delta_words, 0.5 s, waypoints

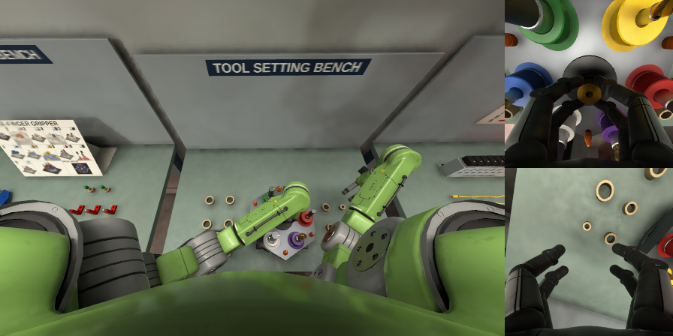R 442 679 275, 0 100 0, -87 0 -50, 67, tips 18 -41 147, 18 41 147, -18 41 147, -18 -41 147. L 134 746 182, 0 100 0, 100 0 0, 12, tips 20 13 145, 18 -15 146, -18 -13 146, -18 14 146. Base. Head 0 60. Camera 864, 0 87 50, 100 0 0

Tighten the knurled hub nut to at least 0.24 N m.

R right 0 open 1t500500500i500500500m500500500r500500500 L right 1 up 1 away 1 ccw 25 open 25t499512500i500486500m500485500r500514500 B500500500
